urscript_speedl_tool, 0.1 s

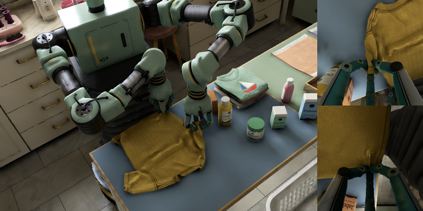R -85 846 841, 3 100 2, -7 -2 100, 2, tips 0 -10 144, 7 4 143, -7 3 142. L 34 817 714, -3 100 -2, -81 -3 -59, 4, tips 0 11 144, 7 -5 142, -9 -4 143. Base. Camera 1704, -9 70 71, 99 12 0

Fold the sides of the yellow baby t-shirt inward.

speedl(in_tool([0.023, -0.021, -0.027, -0.10, -0.18, -0.01]), a=5) # right
rq_move(248) # right
set_thumb([0.000, 0.000, 0.000]) # right
set_index([0.000, 0.000, 0.000]) # right
set_middle([0.000, 0.000, 0.000]) # right
speedl(in_tool([-0.008, 0.061, -0.039, 0.20, -0.01, 0.00]), a=5) # left
rq_move(251) # left
set_thumb([0.000, 0.000, 0.000]) # left
set_index([0.000, 0.000, 0.000]) # left
set_middle([0.000, 0.000, 0.000]) # left
set_base([0.000, 0.000, 0.00])
